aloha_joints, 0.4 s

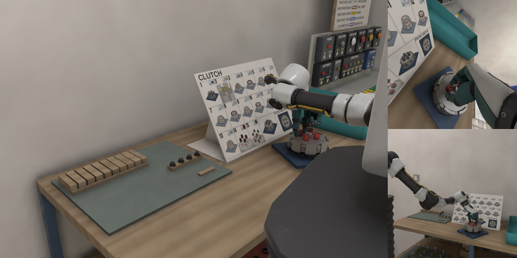R joints 14 42 68 3 -85 93, 374 -656 82, 5 -1 -100, -23 -97 0, 12, tips 15 28 124, 15 66 126, 6 43 74, -10 40 66, -22 39 59. Torso joints 439. Base. Camera 19 395 512, 56 -74 -37, -80 -60 -1
[0.236, 0.734, 1.193, 0.057, -1.479, 1.623, 0.12, 0.015, 0.028, 0.124, 0.015, 0.066, 0.126, 0.006, 0.043, 0.074, -0.010, 0.040, 0.066, -0.022, 0.039, 0.059, 0.439, 0.000, 0.000, 0.000]

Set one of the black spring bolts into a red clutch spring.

[0.222, 0.752, 1.307, 0.067, -1.562, 1.605, 0.12, 0.015, 0.027, 0.125, 0.015, 0.066, 0.126, 0.006, 0.043, 0.074, -0.010, 0.040, 0.066, -0.021, 0.039, 0.059, 0.439, 0.000, 0.000, -0.001]
